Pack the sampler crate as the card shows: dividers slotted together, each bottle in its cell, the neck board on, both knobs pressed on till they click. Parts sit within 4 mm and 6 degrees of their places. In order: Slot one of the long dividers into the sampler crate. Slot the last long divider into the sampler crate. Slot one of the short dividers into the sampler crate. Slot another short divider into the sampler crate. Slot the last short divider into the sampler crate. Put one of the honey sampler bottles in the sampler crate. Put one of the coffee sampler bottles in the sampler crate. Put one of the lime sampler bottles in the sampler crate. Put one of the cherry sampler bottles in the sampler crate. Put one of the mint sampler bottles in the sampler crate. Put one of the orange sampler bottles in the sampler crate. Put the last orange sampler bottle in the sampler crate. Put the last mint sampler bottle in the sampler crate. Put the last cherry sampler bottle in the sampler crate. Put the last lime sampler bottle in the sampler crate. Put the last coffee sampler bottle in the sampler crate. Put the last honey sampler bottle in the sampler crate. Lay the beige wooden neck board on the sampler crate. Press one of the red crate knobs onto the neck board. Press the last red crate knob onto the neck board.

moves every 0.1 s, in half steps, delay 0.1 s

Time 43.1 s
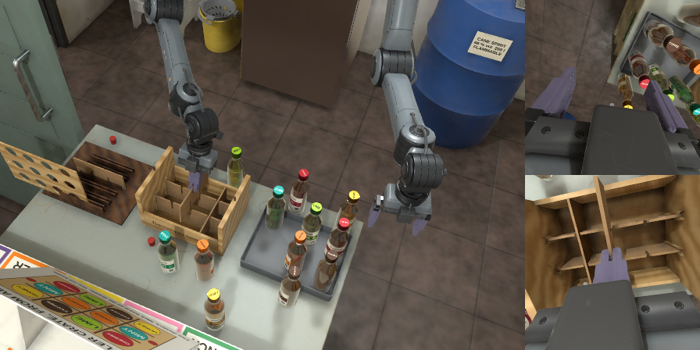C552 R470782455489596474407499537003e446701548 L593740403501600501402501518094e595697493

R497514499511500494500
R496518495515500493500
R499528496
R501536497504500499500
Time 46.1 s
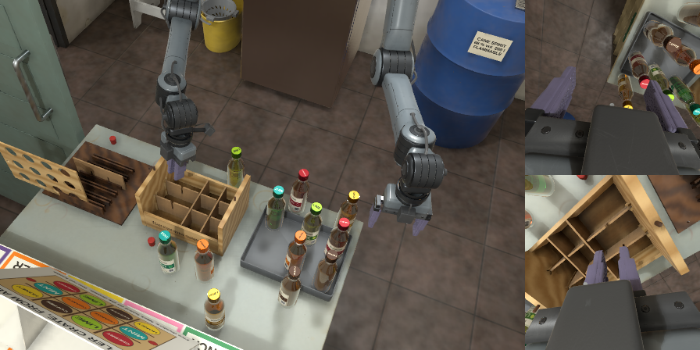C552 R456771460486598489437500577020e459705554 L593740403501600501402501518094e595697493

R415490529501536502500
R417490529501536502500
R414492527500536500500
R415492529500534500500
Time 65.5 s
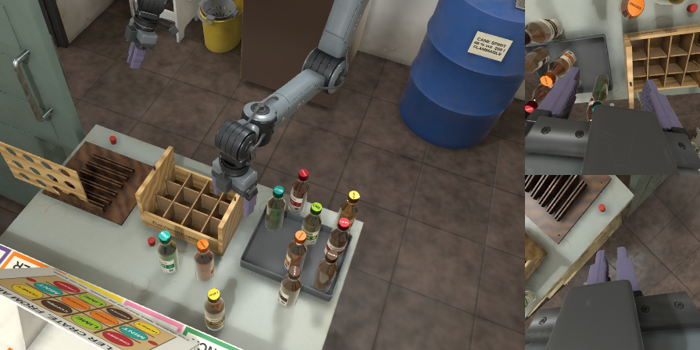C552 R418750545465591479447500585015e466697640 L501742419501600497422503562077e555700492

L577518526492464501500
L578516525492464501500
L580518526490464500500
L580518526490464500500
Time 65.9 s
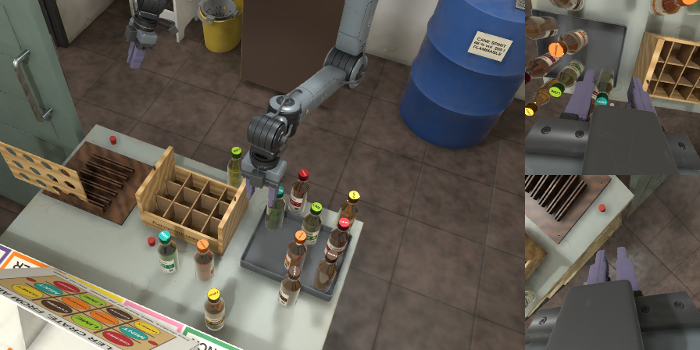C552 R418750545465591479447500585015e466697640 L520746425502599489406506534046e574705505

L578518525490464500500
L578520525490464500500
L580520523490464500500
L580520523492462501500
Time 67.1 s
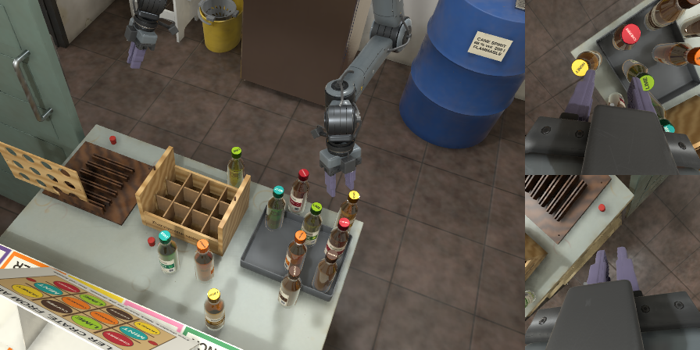C552 R418750545465591479447500585015e466697640 L571758441517595475411503454046e601699535

L550510516494476501500
L529506508496488499500
L509502504498496499500
hold
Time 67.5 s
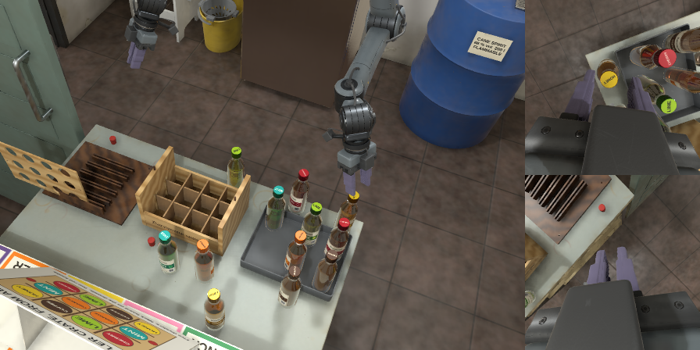C552 R418750545465591479447500585015e466697640 L582760445520594474421500439046e599697543

L498500499
hold
hold
L498502499
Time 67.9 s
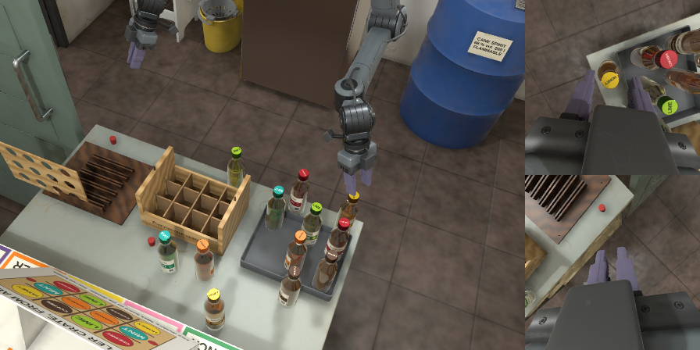C552 R418750545465591479447500585015e466697640 L582760445521594474421501439046e600697542

L498504499
hold
hold
L499522502
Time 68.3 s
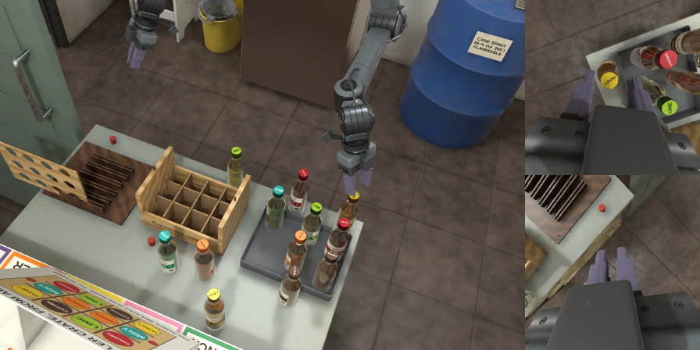C552 R418750545465591479447500585015e466697640 L582761445521594474421501439046e599697542

L498544503
L498548503
L500542503
L500538500
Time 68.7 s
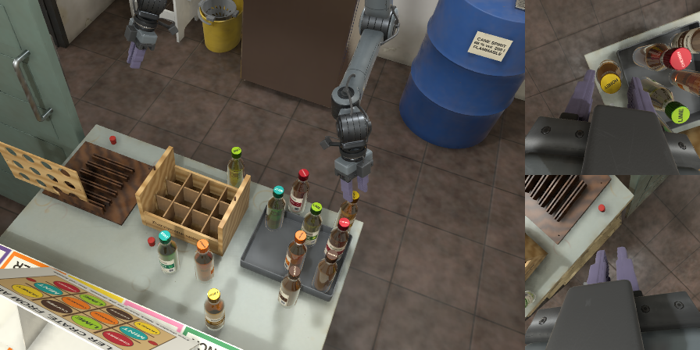C552 R418750545465591479448500585015e466697640 L582769445521594474421501439046e595699543

L500534500
L500520500
L500508500
L500500500502500501500
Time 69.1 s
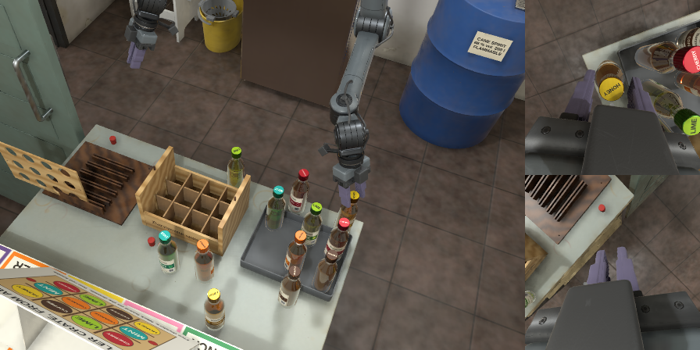C552 R418750545465591479447500585015e466697640 L582775445521594474421501439046e591700543

L500500500502500501472
hold
hold
hold
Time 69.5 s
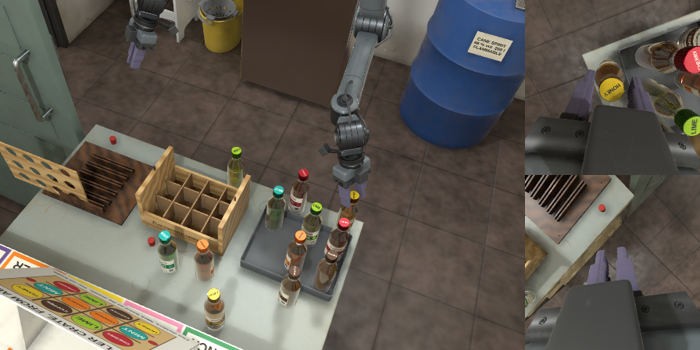C552 R418750545465591479447500585015e466697640 L582776445520595475421501439046e590700543

hold
hold
hold
hold
L500494500
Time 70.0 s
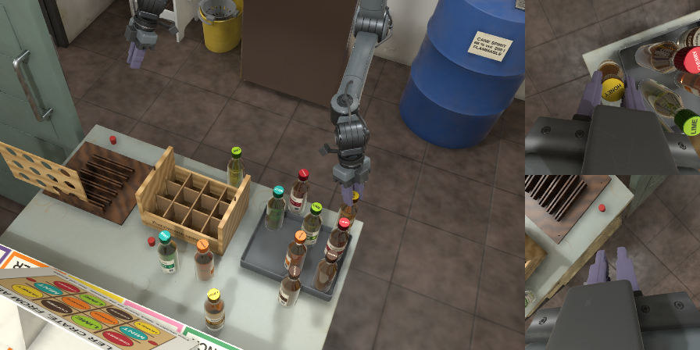C552 R418750545465591479447500585015e466697640 L582776445520595475421501439029e590700543

L500472500
L501446498498502499500
L501424498498508499500
L496410499500514500500
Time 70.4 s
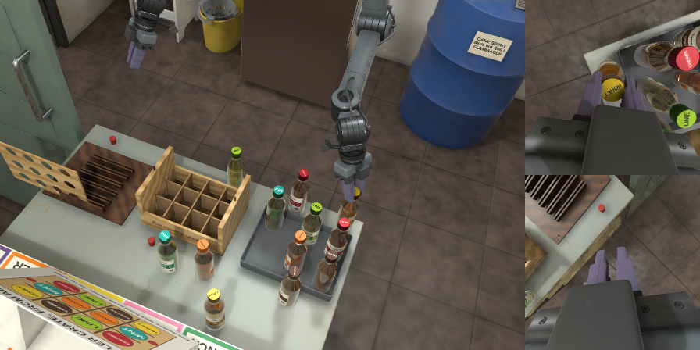C552 R418750545465591479447500585015e466697640 L582768446520594474420501440029e596698544

L492400497500516500500
L485398497500518500500
L474400498498520499500
L460404498497522500500
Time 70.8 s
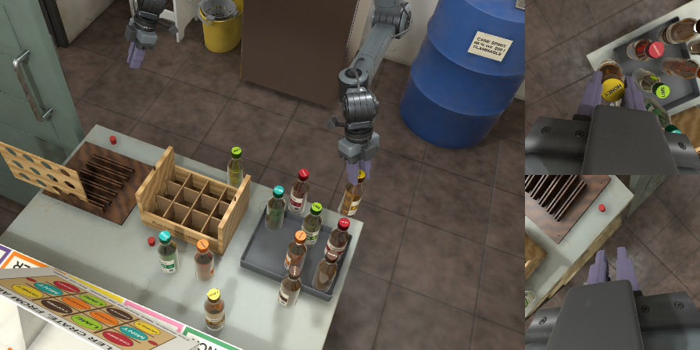C552 R418750545465591479447500585015e466697640 L580749445517595473414501449029e604695543

L441416497499524502500e548486451
L424428497500524500500e540492430
L411444497498522499500e530496413
L402460499500522500500e511502409
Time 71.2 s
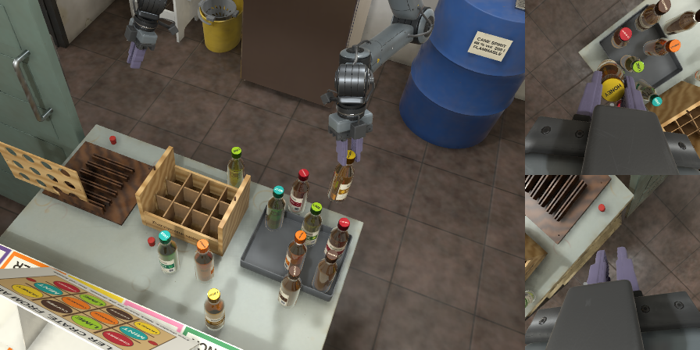C552 R418750545465591479447500585015e466697640 L565729445512595470406501467029e617692526

L397476500499522502500
L394486500499520502500
L395496498500518500500
L394498497500516500500
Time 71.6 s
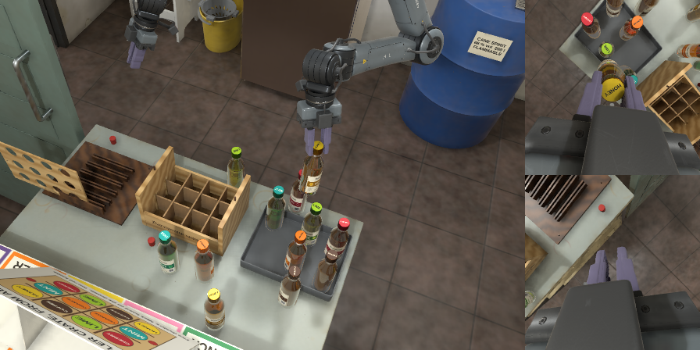C552 R418750545465591479447500585015e466697640 L546725446507594468402501480029e615693512

L394500500499516502500
L394500500499518502500
L393502502500518500500
L393500502500518500500
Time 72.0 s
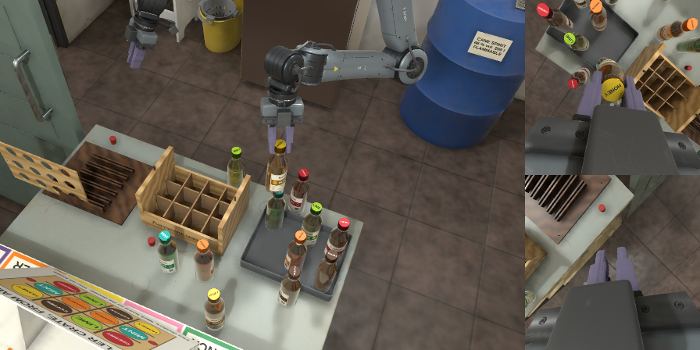C552 R418750545465591479448500585015e466697640 L520725446503594467400501494029e597698495

L393500502499518502500
L394502500499516502500
L393500502502516501500
L393500502502518501500
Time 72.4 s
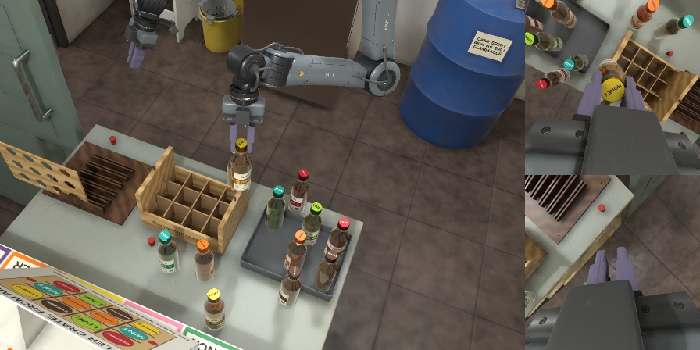C552 R418750545465591479448500585015e465697640 L497726446499594467400501507029e578700489

L393500502499518502500
L394502503499518502500
L394502503499520502500
L396504504500520500500
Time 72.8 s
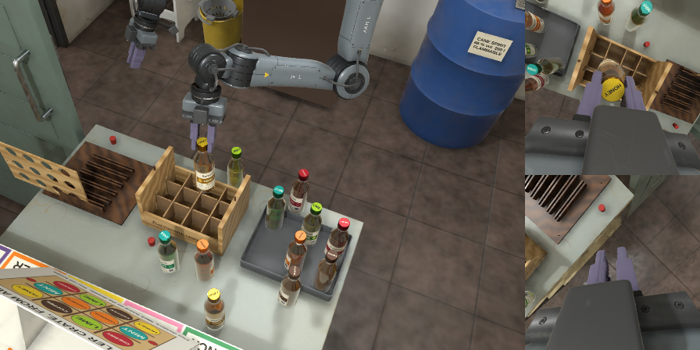C552 R418750545465591479448500585015e466697640 L476727447494594467402501519029e563700487

L397506502500522500500
L399510503502520501500
L416518504502514501500
L439520503499508502500
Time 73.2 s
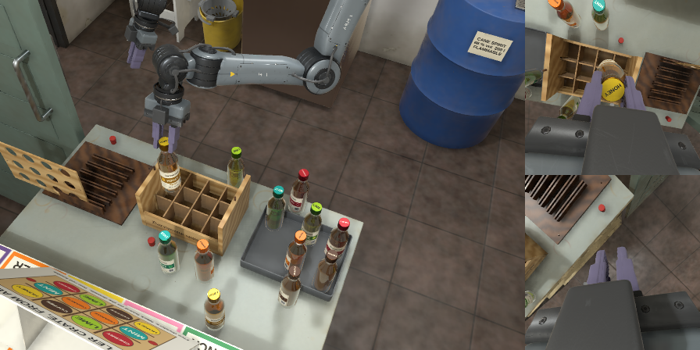C552 R418750545465591479448500585015e465697640 L453729447490595469406501534029e545695487

L470512501499504502500
hold
hold
hold
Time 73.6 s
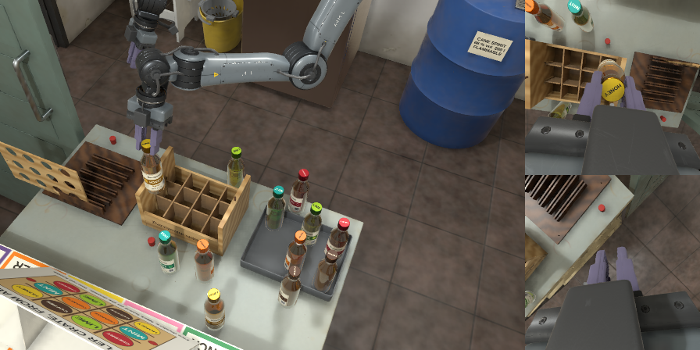C552 R418750545465591479447500585015e466697640 L445732448488594469407500538029e539693487

hold
hold
L498526499501500498500
L496556499
L496570502500500497500
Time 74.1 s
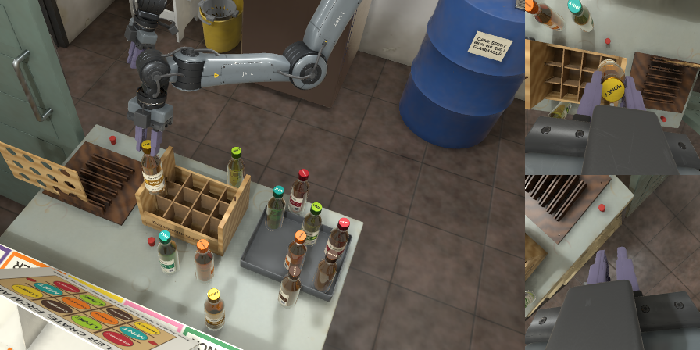C552 R418750545465591479447500585015e466697640 L445734448488595470407501538029e538693488

L499570502
L497562500
L496552502
L496542502
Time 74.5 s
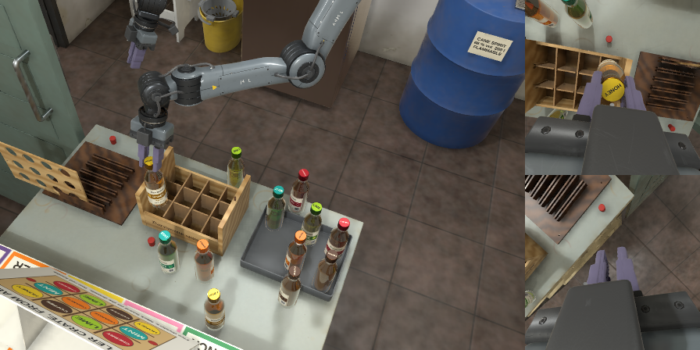C552 R418750545465591479448500585015e466697640 L444750448489595470407502538029e537693489

L500540500
L500548500
L500554500
L500552500
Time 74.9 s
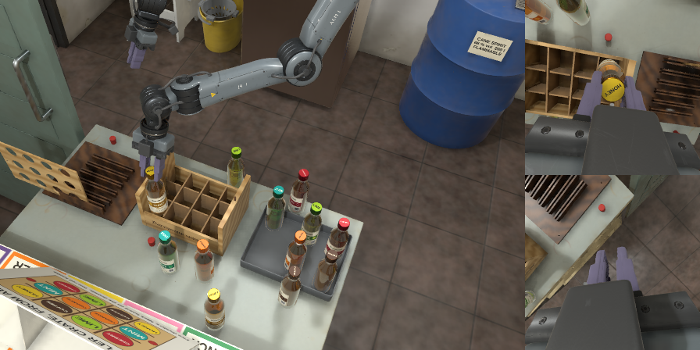C552 R418750545465591479447500585015e466697640 L444761448489595470407502538029e535693490

L500546500
L500536500
L499526502
L500514500
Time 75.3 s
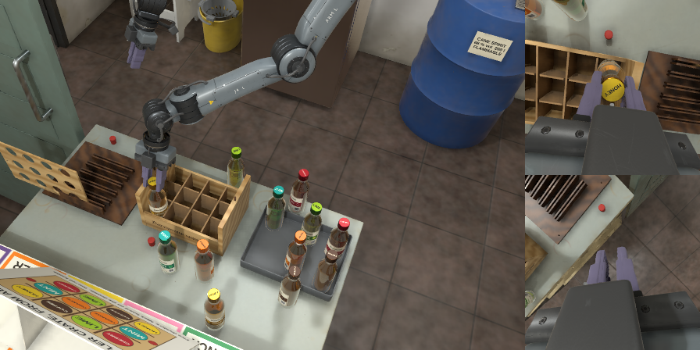C552 R418750545465591479448500585015e466697640 L444772448489595470407502538029e532691491

hold
hold
hold
L500502500500500500515
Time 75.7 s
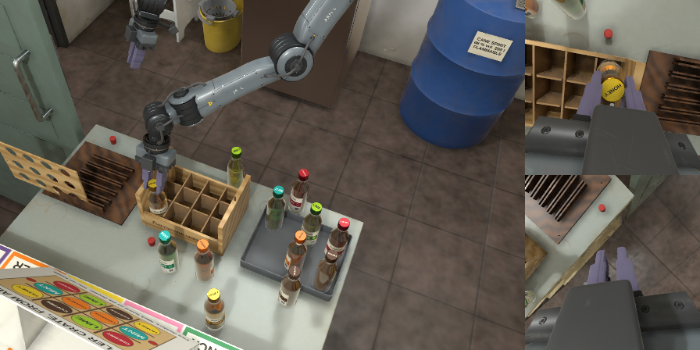C552 R418750545465591479447500585015e466697640 L444773448489595470407502538029e531691492

L500502500500500500510
hold
L500502500
hold
